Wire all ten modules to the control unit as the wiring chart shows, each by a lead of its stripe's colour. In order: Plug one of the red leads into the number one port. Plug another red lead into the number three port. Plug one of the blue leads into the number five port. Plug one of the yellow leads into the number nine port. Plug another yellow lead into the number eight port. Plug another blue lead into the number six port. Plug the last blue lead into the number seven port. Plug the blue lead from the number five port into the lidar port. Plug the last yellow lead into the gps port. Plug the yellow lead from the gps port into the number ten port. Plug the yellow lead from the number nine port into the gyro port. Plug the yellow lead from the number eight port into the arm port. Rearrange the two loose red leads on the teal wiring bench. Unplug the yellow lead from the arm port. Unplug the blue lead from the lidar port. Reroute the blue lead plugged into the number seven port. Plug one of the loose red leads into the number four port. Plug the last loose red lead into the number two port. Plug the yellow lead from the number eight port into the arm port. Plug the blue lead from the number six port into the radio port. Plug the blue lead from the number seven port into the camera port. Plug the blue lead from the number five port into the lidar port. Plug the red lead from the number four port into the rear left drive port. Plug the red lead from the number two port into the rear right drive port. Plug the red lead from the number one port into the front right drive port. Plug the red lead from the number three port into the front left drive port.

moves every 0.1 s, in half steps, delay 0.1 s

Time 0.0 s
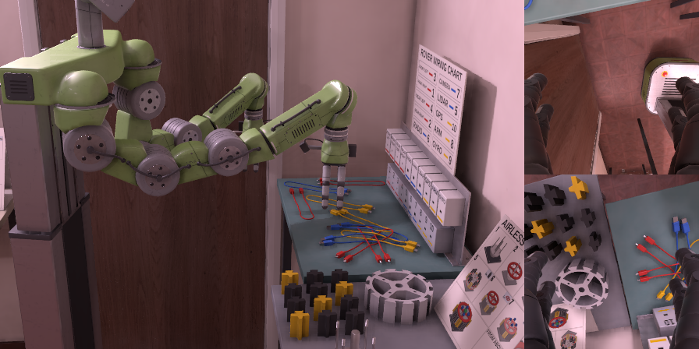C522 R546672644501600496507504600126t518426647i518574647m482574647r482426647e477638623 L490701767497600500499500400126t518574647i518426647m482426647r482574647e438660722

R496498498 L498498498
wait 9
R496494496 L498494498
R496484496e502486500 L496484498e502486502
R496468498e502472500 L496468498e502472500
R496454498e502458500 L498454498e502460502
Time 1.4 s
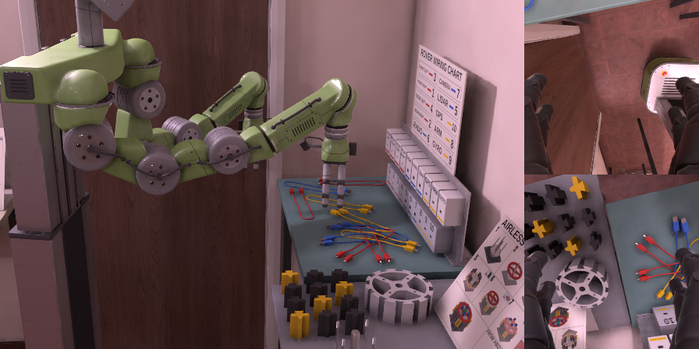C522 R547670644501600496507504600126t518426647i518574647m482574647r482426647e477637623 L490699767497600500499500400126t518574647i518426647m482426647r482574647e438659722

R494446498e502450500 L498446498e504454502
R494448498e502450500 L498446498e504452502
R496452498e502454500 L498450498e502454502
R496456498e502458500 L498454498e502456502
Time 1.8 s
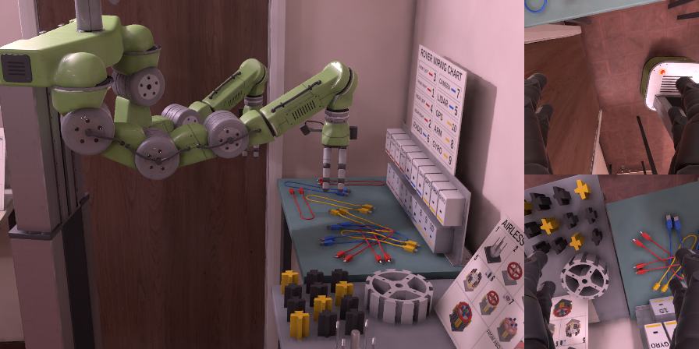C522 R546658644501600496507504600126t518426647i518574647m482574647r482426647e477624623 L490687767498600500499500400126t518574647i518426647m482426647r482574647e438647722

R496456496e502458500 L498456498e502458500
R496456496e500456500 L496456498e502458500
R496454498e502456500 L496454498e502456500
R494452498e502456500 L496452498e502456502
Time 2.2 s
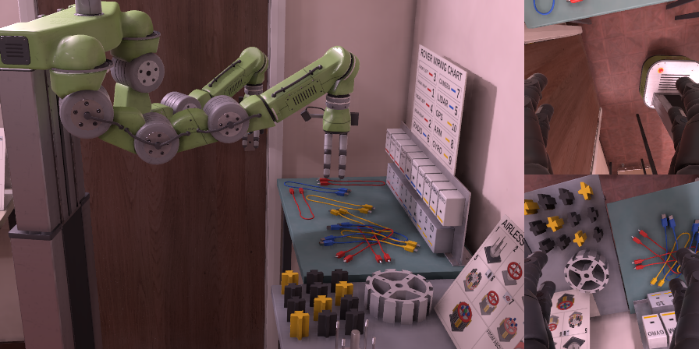C522 R547648644501600496507504600126t518426647i518574647m482574647r482426647e477615623 L490678767498600500499500400126t518574647i518426647m482426647r482574647e438637722

R494456498e502458500 L498456498e502458502
R496460498e502460500 L498458498e502458500
R496468498e502468500 L498466496e502464500
R496478496e500478498 L498478496e500478500
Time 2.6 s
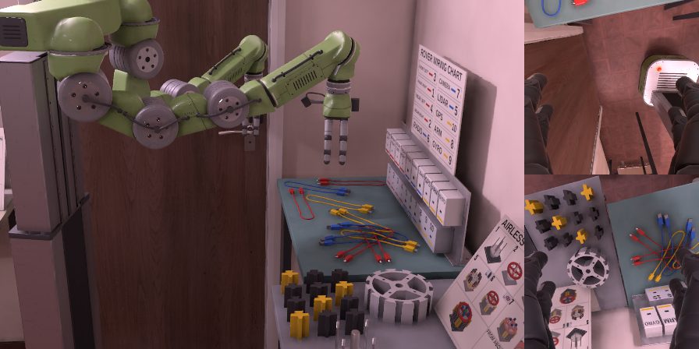C522 R546641644501600496507504600126t518426647i518574647m482574647r482426647e477608623 L490670767498600500499500400126t518574647i518426647m482426647r482574647e438631722

Re502492500
hold
hold
hold
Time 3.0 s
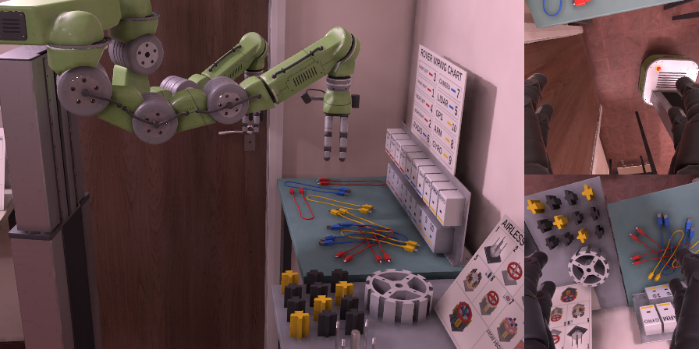C522 R547639644501600496507504600126t518426647i518574647m482574647r482426647e476605623 L491669767497600500499500400126t518574647i518426647m482426647r482574647e438628722

hold
R496498492 L496498498
R496498486500502500500
R498500476500504500500
R499502466500506500500e500496482
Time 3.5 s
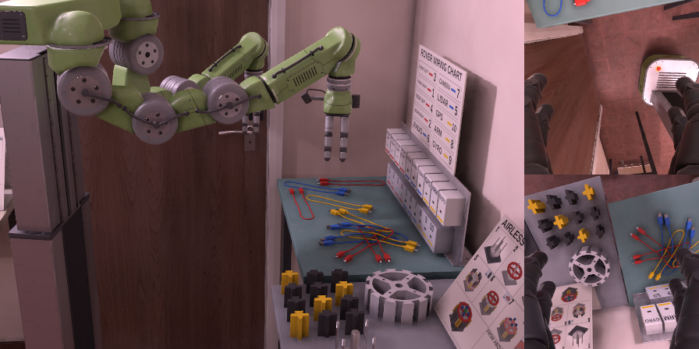C522 R547639643501600496508504600126t518426647i518574647m482574647r482426647e476606622 L490669767497600500499500400126t518574647i518426647m482426647r482574647e438628722

R501504452500508500500e498494476
R501504442500510500500
R501508430500514500500
R500508420500516500500
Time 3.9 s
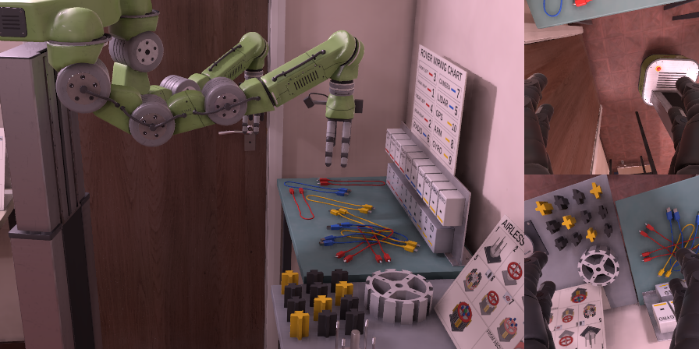C522 R547640634500600496513504599126t518426647i518574647m482574647r482426647e476605618 L491669767497600500499500400126t518574647i518426647m482426647r482574647e438627722

R496508408500516500500
R494510400500518500500
R490512394500520500500
R486512392500522500500
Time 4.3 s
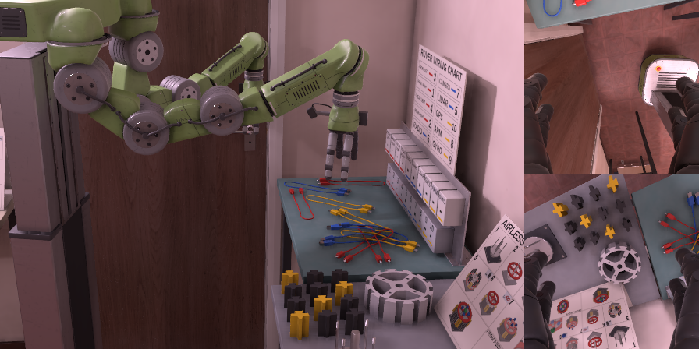C522 R548643613500600497527503596126t518426647i518574647m482574647r482426647e474609605 L491669767497600500499500400126t518574647i518426647m482426647r482574647e438627722

R482510390500522500500
R480510392500520500500
R476510394498520500500
R470512397498522500500
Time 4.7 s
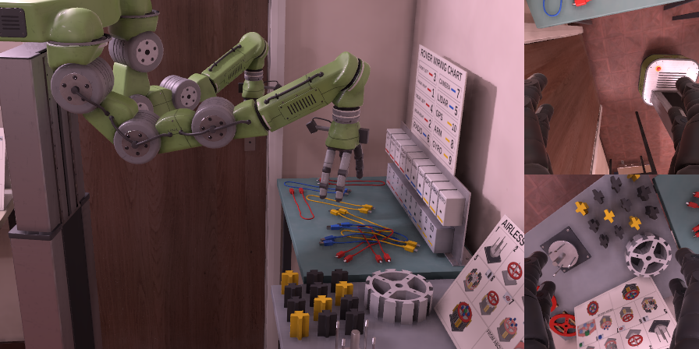C522 R544646590500600497542503591126t518426647i518574647m482574647r482426647e471613594 L490669767497600500499500400126t518574647i518426647m482426647r482574647e438627722

R464512397498522500500
R462512399500520500500
R458512403500520500500
R456514405500522502500
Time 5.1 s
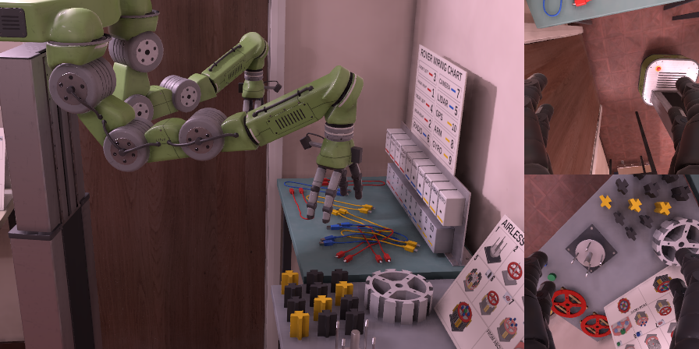C522 R539648571500600497554503584126t518426647i518574647m482574647r482426647e467615586 L490669767497600500499500400126t518574647i518426647m482426647r482574647e438627722

R452512407500522502500
R450512409498520500500
R446512413498520500500
R442510415500522500500
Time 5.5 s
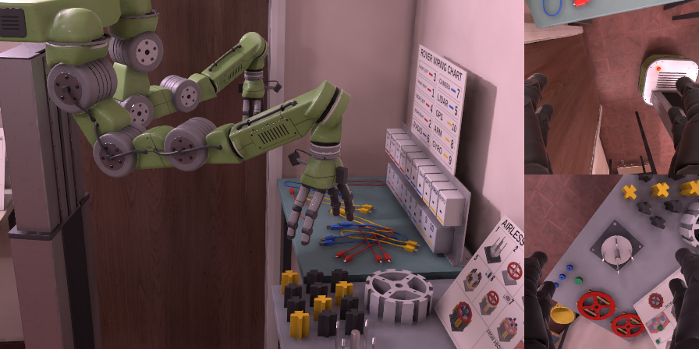C522 R528652549499600497568503574126t518426647i518574647m482574647r482426647e459619575 L490669766497600500499500400126t518574647i518426647m482426647r482574647e438627722

R438510419500522502500
R437512421500520502500
R435512423498520500500
R433512425498522500500
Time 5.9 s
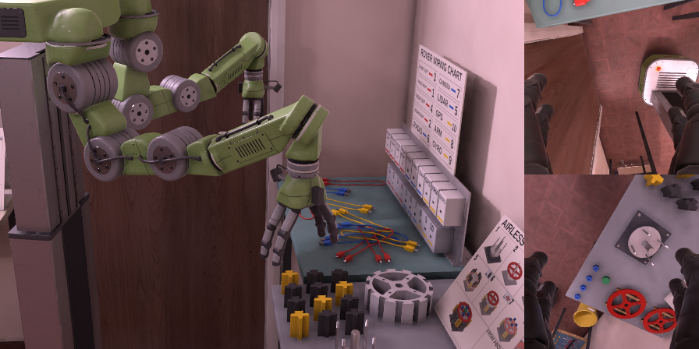C522 R515654531498600498578503562126t518426647i518574647m482574647r482426647e452621568 L490669766497600500499500400126t518574647i518426647m482426647r482574647e438627722

R429514431500522502500
R427512435500520502500
R425512439500520500500
R425512443500522500500
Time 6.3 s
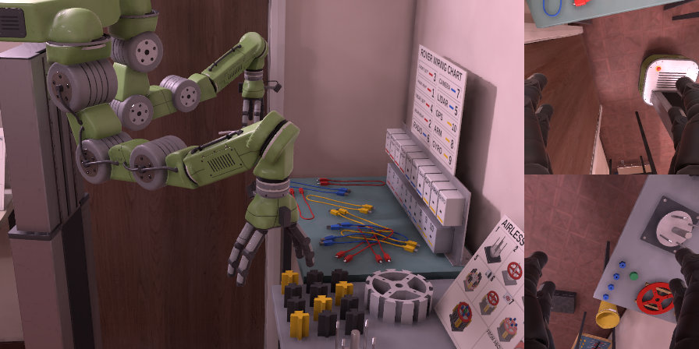C522 R500657517498600498587503549126t518426647i518574647m482574647r482426647e444624563 L490669766497600500499500400126t518574647i518426647m482426647r482574647e438627722

R423512445500522500500
R421512447498520502500
R419512452498520502500
R417512456500522502500
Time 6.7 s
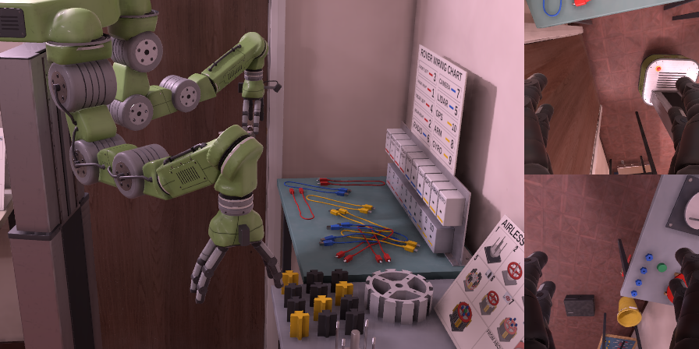C522 R484660505497600498594503535126t518426647i518574647m482574647r482426647e435627560 L490669766498600500499500400126t518574647i518426647m482426647r482574647e438627722

R417512460500522500500
R415514462500520500500
R415512466500520502500
R417510470500520502500
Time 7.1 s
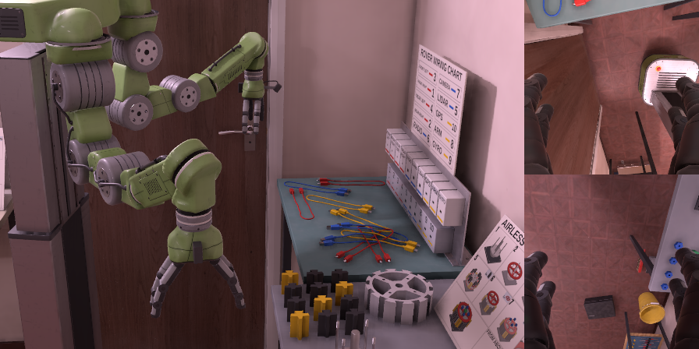C522 R466663496497600498598503520126t518426647i518574647m482574647r482426647e427630557 L490669766497600500499500400126t518574647i518426647m482426647r482574647e438627722

R426510475500518500500
R434510481498516500500
R444508487498514502500
R452506491500512502500
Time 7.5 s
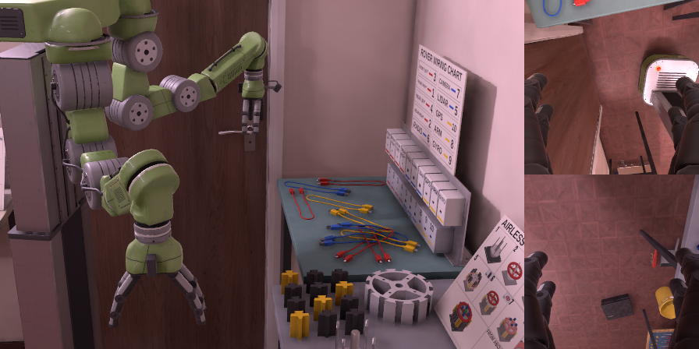C522 R453665492497600499600503508126t518426647i518574647m482574647r482426647e422632557 L490669766498600500499500400126t518574647i518426647m482426647r482574647e438627722

R460504493500508500500
R470504495500506500500
R478504496
R486500498500504502500
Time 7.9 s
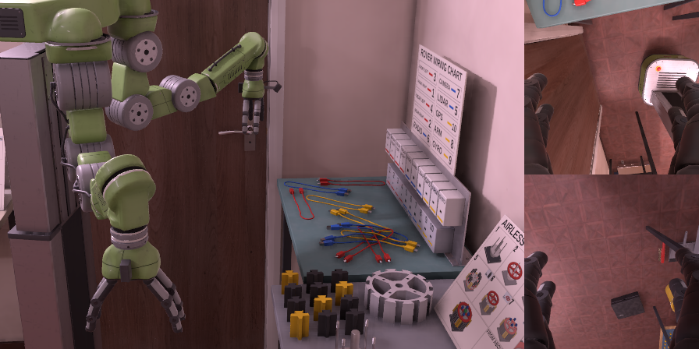C522 R444666490497600499600503501126t518426647i518574647m482574647r482426647e418633557 L490669766497600500499500400126t518574647i518426647m482426647r482574647e438627722

R492500500
hold
hold
hold
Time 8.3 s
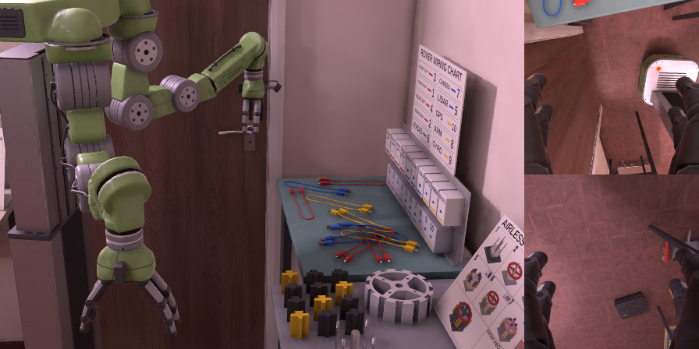C522 R443667489496600499600504500126t518426647i518574647m482574647r482426647e418633557 L490669766497600500499500400126t518574647i518426647m482426647r482574647e438627722

hold
hold
R496496502
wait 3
B502502499
B506509495
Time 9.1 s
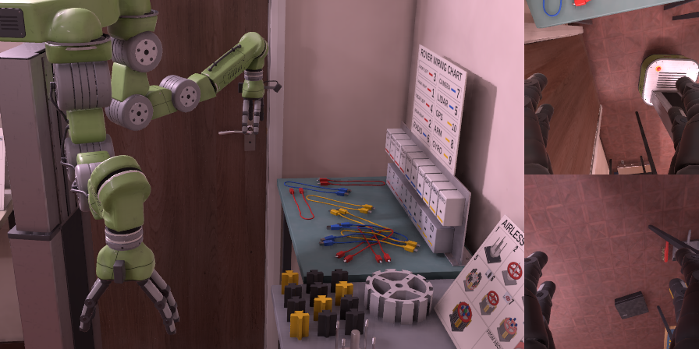C522 R442666490496600499600504500126t518426647i518574647m482574647r482426647e418633557 L490669766497600500499500400126t518574647i518426647m482426647r482574647e439627722

B513518490
B520527484
B526535480
B531543476
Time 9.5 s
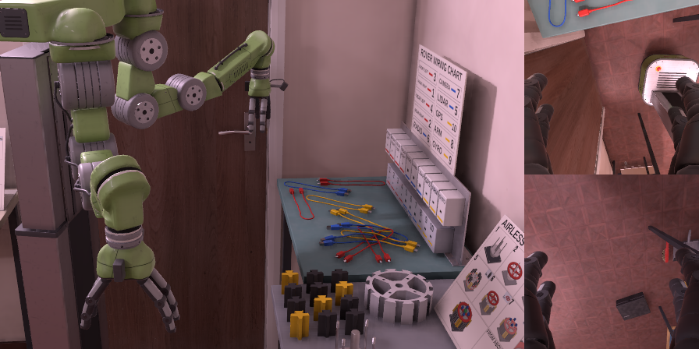C522 R443667494496600499600504496126t518426647i518574647m482574647r482426647e422633566 L500668769498600501496501400126t518574647i518426647m482426647r482574647e451628730

R506498506500500500500 B536548473
B539552470
B540553469
B540554469
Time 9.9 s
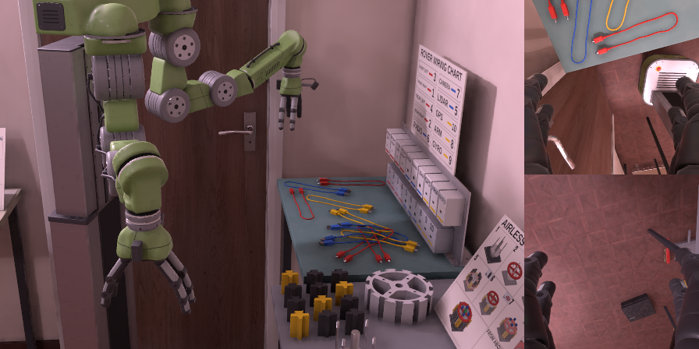C522 R448666508496600499599504489126t518426647i518574647m482574647r482426647e431633578 L525669778498600500489500401126t518574647i518426647m482426647r482574647e469628740

B539552470
B537549472
B533544474
B528538478
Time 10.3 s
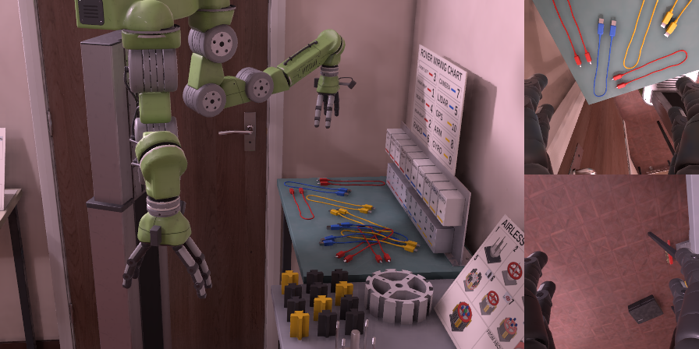C522 R456666525496600500598504480126t518426647i518574647m482574647r482426647e446633597 L559669786497600501479500402126t518574647i518426647m482426647r482574647e501627754

B522530483
B516522488
B509512493
hold
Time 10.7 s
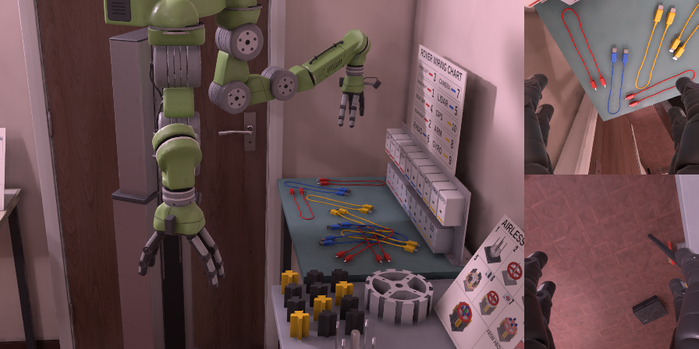C522 R460666533496600500597504475126t518426647i518574647m482574647r482426647e452633604 L575669789497600501475500403126t518574647i518426647m482426647r482574647e513627758

L492494496
hold
hold
hold
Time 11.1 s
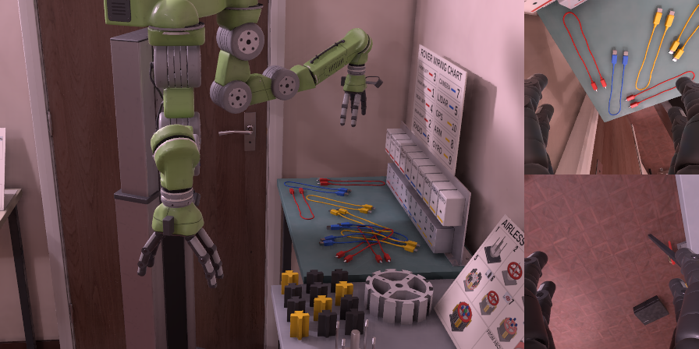C522 R459667532496600500597503475126t518426647i518574647m482574647r482426647e452633604 L574668788498600501474500403126t518574647i518426647m482426647r482574647e513627758

hold
hold
hold
hold
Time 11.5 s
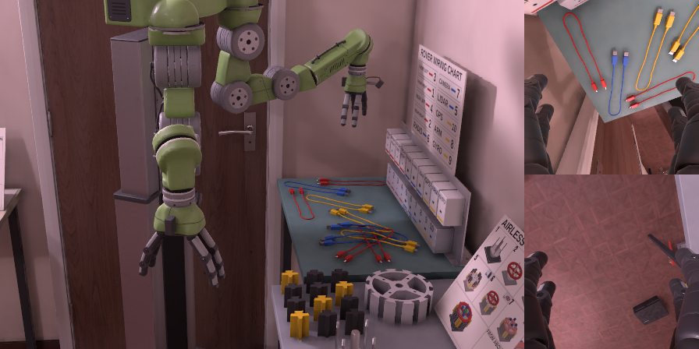C522 R460666532496600500597504475126t518426647i518574647m482574647r482426647e452633604 L575669788497600501474500403126t518574647i518426647m482426647r482574647e513627758

hold
L494506504500498502500t500498500i500502500m500502500r500498500
L494518508502496504500t500492500i500508500m500508500r500492500
L492534516502494508500t500488500i500512500m500512500r500488500
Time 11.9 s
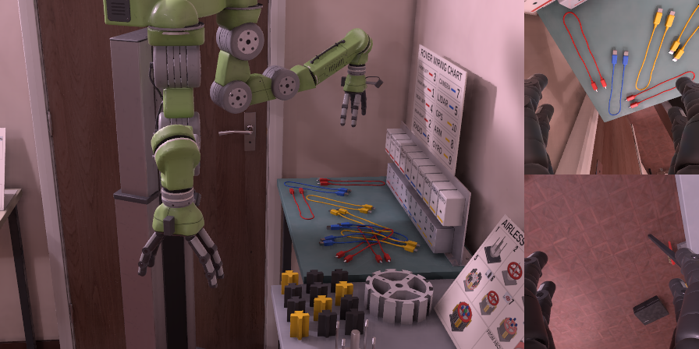C522 R459667532496600500597504475126t518426647i518574647m482574647r482426647e452633604 L574670788497600501475500403126t518573647i518427647m482427647r482573647e514628758

L486548522502490510500t500489500i500511500m500511500r500489500
L481564530504486514500t500492500i500511500m500511500r500489500
L477578536506484518500t500494500i500511500m500511500r500489500
L475586538506482520500t500495500i500511500m500511500r500489500e512522512
